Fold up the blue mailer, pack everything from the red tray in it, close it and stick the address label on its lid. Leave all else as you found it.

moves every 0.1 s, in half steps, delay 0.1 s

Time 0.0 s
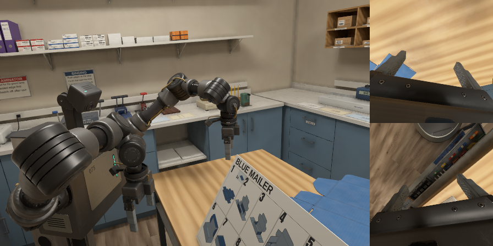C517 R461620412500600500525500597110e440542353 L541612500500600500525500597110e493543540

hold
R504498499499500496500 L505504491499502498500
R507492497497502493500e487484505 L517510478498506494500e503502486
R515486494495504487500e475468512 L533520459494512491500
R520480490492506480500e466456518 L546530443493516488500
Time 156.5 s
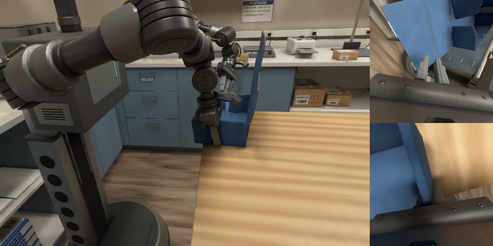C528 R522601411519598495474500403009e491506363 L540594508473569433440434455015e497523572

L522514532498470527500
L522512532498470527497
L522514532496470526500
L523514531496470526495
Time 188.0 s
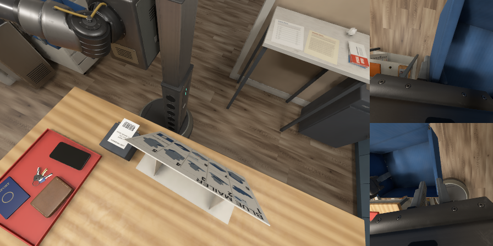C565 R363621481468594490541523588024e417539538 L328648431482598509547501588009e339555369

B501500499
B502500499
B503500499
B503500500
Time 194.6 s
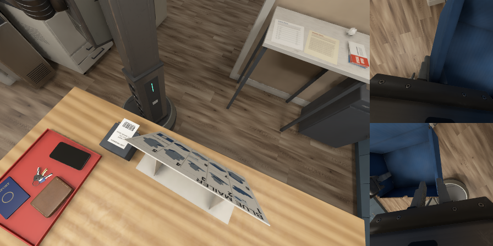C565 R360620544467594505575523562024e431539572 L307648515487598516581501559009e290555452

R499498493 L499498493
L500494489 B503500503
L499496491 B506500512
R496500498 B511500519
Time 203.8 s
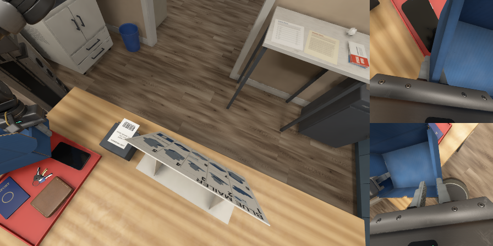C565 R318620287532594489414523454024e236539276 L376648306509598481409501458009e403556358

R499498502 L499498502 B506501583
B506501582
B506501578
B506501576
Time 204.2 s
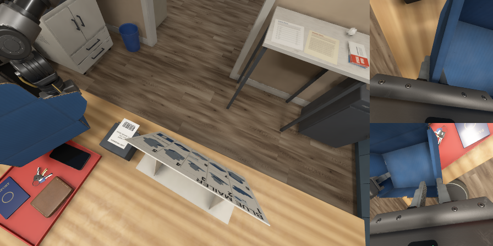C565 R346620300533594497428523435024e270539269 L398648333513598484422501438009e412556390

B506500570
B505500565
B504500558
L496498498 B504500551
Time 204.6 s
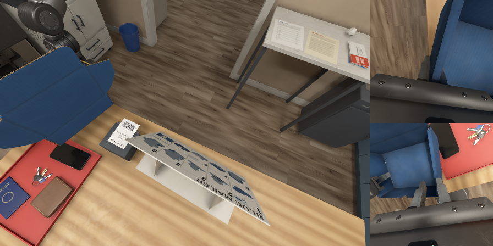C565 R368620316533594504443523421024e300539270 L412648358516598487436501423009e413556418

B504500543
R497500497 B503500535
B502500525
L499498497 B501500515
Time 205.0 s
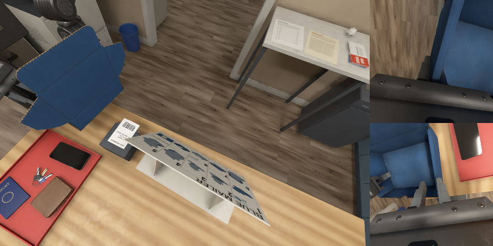C565 R378620327533594507453523415024e319539274 L417648374518598489446500416009e411556435

L498498495 B500500507
R496500498 L497498497
hold
hold
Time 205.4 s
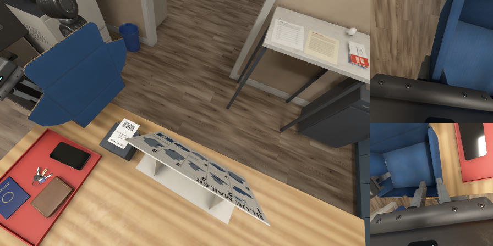C565 R379620329533594508454523414024e322539275 L417648376518598490448501415009e410556439

hold
hold
hold
hold
R497502486499500502504 L495502496
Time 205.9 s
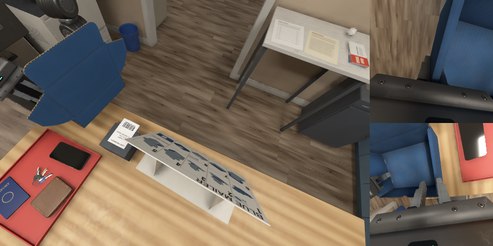C565 R379620329533594508454523414024e322539275 L417648376518598490448501415009e410556439

R496504472497500501512 L492506492500498500500
R494506452497500503500 L486510486499496502500
R489508437496498505511 L484512480499496502500
R488510430495498507500 L481514479499496502500
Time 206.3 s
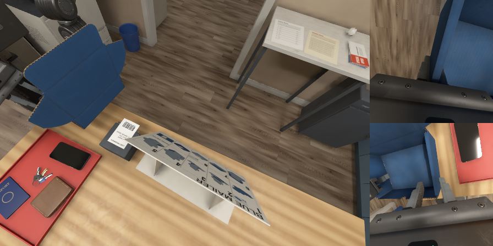C565 R379621324532595507454522414036e320540272 L416649375518598490449501414009e410556437

R488512430493498506509 L481516479500496500500
R489512433493498506500 L480514481498494499500
R487510432493498506508 L482514482497494501500
R488508430493500506500e472502478 L482516482
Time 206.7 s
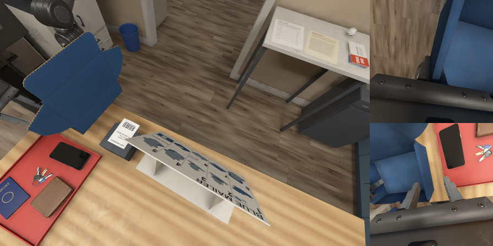C565 R376623310528596504455517412054e315542266 L412652371518598491452501412009e410558431

R488508430493500506509 L482518480499496502500
R490508431493498506500 L483518482500494500500
R489510433495498507508 L485522485499494502500
R489510433495498507500 L488524488
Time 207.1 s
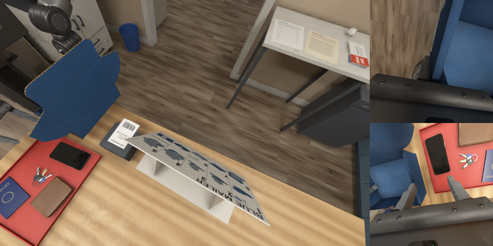C565 R374625297524597500455511411071e310543262 L409655367517598491455500411009e409561426

R488510434493500506509 L490526492
R488510434493500506500 L495528496
R487510432493498506508e481502488 L496530498
R488510430493498506500 L498530499
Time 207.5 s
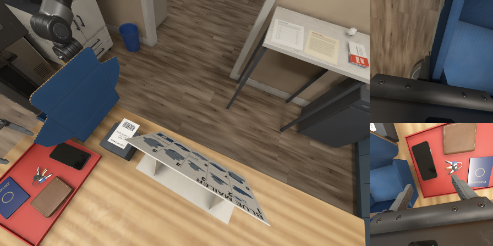C565 R372627284520598497455506411088e306545258 L407661365517598492456500410009e410565424

R489510433494498504504 L498530499
R491508444494500504500 L500526500
R493506458497500503500 L502518501
R497502477
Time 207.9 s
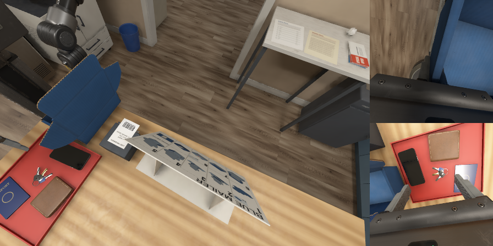C565 R370629271516598494456501410100e303546256 L407667365517598492456500410009e410569422

hold
hold
hold
hold
hold
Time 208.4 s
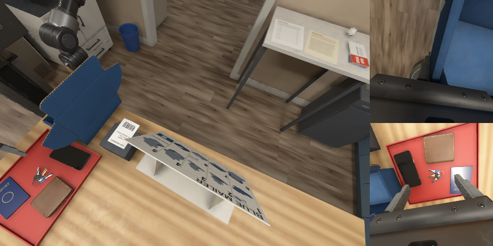C565 R370630268516598493456500410100e302547255 L407668365517598492456500410009e410570422

R501500503 L498498499
hold
L497498501
hold
hold
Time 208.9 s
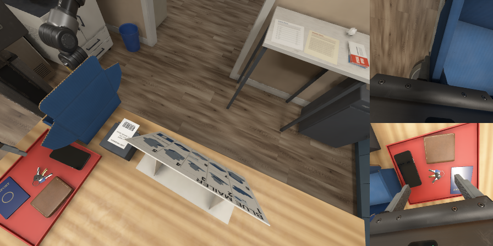C565 R370630268516598493456500410100e302547255 L407668365517598491456500410009e410570422

hold
L500500500500500500517
hold
R500498500
L500498500
hold
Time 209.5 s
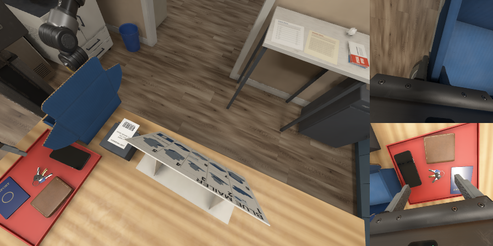C565 R370630268516598493456500410100e302547256 L407668365517598492456500410023e410570422

hold
hold
hold
R494504498 L497484503
R489508495499502502500 L494464504
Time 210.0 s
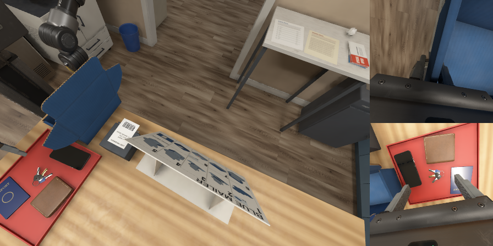C565 R370629268516598493456500410100e302547256 L407667365517598492456500410026e410570422

R482512492501502503500 L491440505e492450508
R477516488503504503500 L488424508
R473518487503504503500 L490414509493500501500
R472518484502504505500 L494414508488504504500
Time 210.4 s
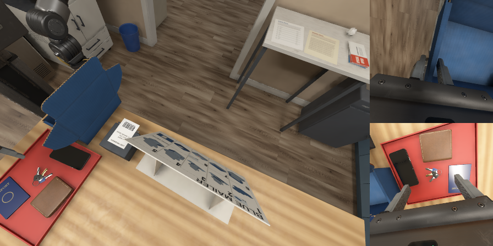C565 R366632266514599493455501411100e301548254 L405655367517598491456499410026e409562424

R473516487502504505500 L504422512483510504500
R473518487502504505500 L511432515481516503504
R473518487501504503500 L519446517483524499500
R474518485501504503500 L526458515486530496500
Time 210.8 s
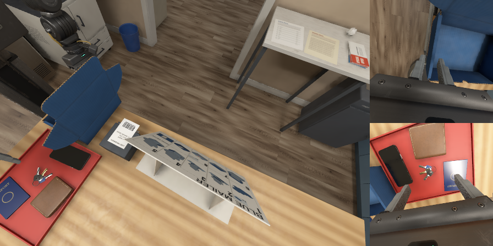C565 R361636263511599495452500412100e297550252 L406641369514597479449489415030e410554437

R474518485503504503500 L527466513486534496500
R474520485502504505500 L529470514484536496500
R473520487502504505500 L531470515484536496500e497504575
R475516487503504503500e483506493 L532472517485536494500
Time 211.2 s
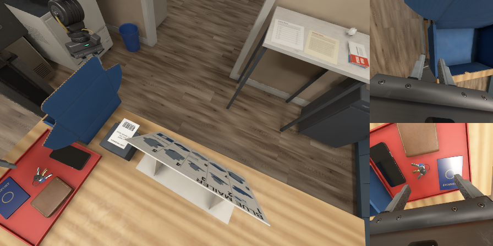C565 R356639260508600496450500414100e294553249 L411634372510594467431483430030e410554452

R473516487503504503500 L530472517485536494503
R472516484503504503500 L531470515485536494500
R471520486502504505500 L531472515484536496500
R474520485500504504500 L531472515484536496500
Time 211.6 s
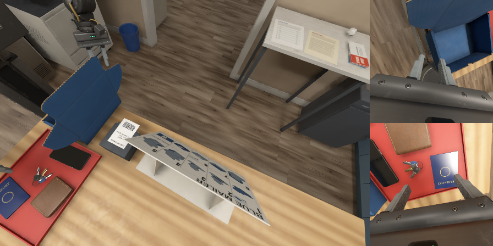C565 R351643258506600497448501415100e291555248 L417628375505590456415480451033e409555465

R476518486501506503500 L531474513484536496500
R476518486503506503500 L532474507485536494500
R474518485503504503500 L531474498485536494500
R475520483502504505500 L529476493487536495503
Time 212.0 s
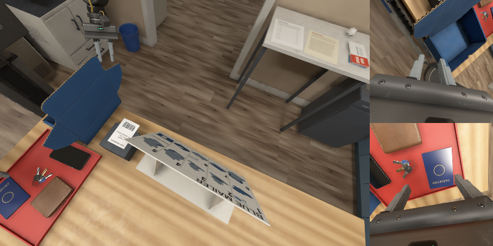C565 R346646255503600499445500417100e287557246 L423623377496585447405479475033e408557473

R476522486502504505500 L532476491486536496500
R480524490503504503500 L532478491484534496497
R484530491 L533478494485534494500
R488532493 L530478495485536494497
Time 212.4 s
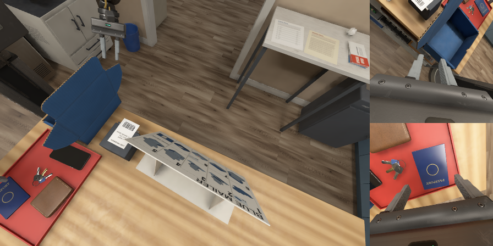C565 R342651252500600500443500418100e285560244 L430619375485579441402481500036e409558473

R492534494 L531476493485536494500
R496536498 L532478491484536496500
R500534500 L532480491484536496500
R502532501 L531480493487534495500
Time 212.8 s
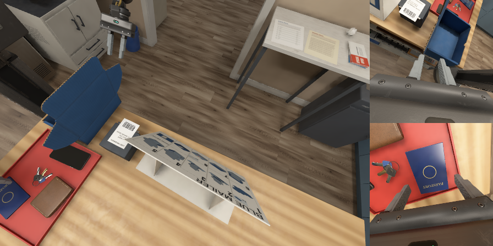C565 R340658251500600500442500418100e285564243 L436614374473574439404486526033e410557468

R502526501 L526484495489528495500
R500520500 L519486497491522496500
R500510500
R500504500
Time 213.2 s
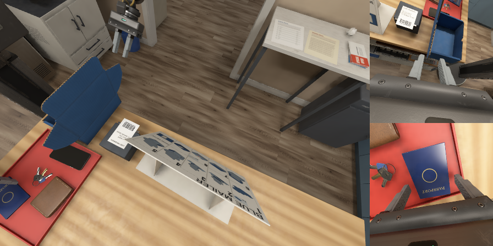C565 R341663251500600500442500418100e286567243 L440611373464571439410491543033e410556459

hold
L499500502500500500500
hold
R500502500
R500506500
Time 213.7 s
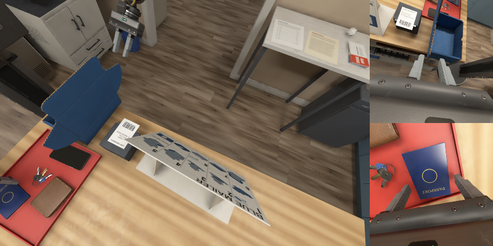C565 R341663251500600500443500418100e286567243 L440611373463570439411491544033e410555458

R499510502
R500516504e503520497
R500520504
R499520502
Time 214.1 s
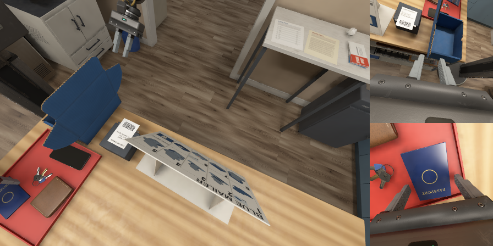C565 R341665252500600500443500418100e286569243 L440611373463570439411491544033e410555458

R497518501
R499514502
R499510502
R501508503500500500500
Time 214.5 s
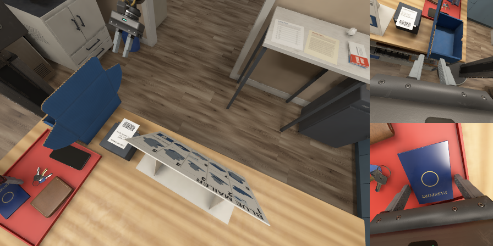C565 R340668252500600500442500418100e287571242 L440611373463570439411491544033e411555458

hold
hold
hold
R499506502500500500495
hold
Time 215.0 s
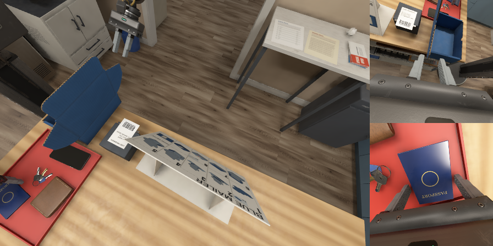C565 R341668252500600500442500418100e287571242 L440611373463570439411491544033e411555458

R499504502
R500504500500500500495
hold
R498504499500500500495
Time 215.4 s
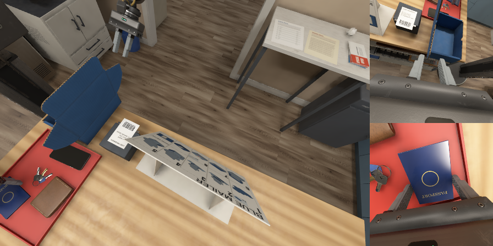C565 R341668252500600500442500418089e287571242 L440611373463570439411491544033e411555458

hold
R498504499502500501495
hold
hold
R500504500500500500500
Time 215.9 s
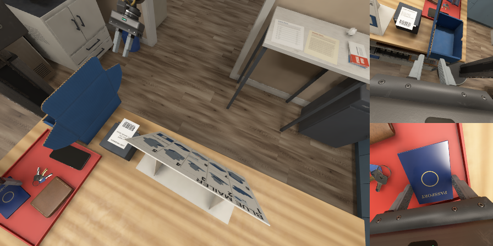C565 R341668252500600500443500418087e287571242 L440611373463570439411491544033e411555458

hold
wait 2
R500484500
R501462503
R511432515500498500500
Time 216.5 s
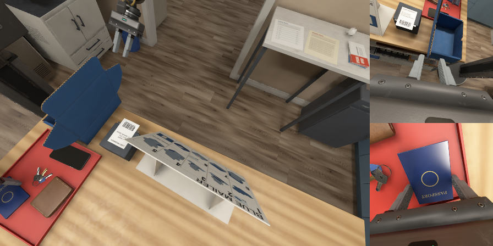C565 R341667252500600500443500418087e287571242 L440611373463570439411491544033e411555458

R520416530500496500500
R531412545500492500500
R539422557499492502500
R544438570499492502500e552454530
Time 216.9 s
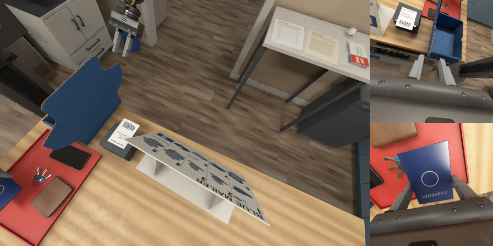C565 R345651258501600500445500416087e288564244 L440611373463570439411491544033e411555458

R550454579502494501500e562450539
R549472585502494501500e566452545
R551484590500494500500
R551490590500494500500
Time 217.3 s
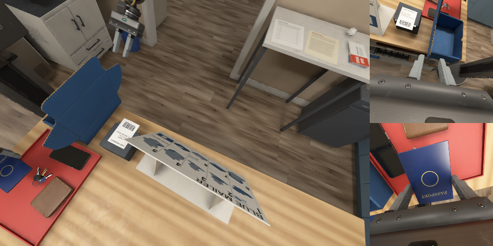C565 R354643274500600500449500414087e299554251 L440611373463571439411491544033e410555458

R554492589500494500500
R557492588
R556494590501494498500e572488556
R552494593
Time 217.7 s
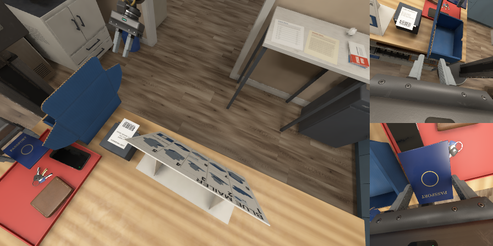C565 R365642291500600499452499412087e314552260 L440611373463571439411491544033e410555458

R552494595501494498500
R551498592500494500500
R551500590
R551500590
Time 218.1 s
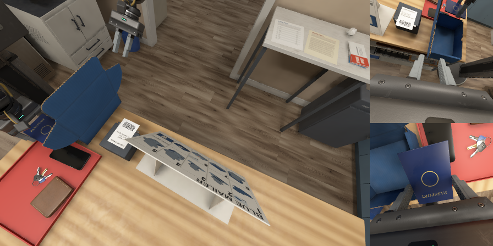C565 R375641309500600499456500410087e327550273 L440611373463570439411491544033e410555458

R549500590
R549500592e552500578
R551500592
R549500592
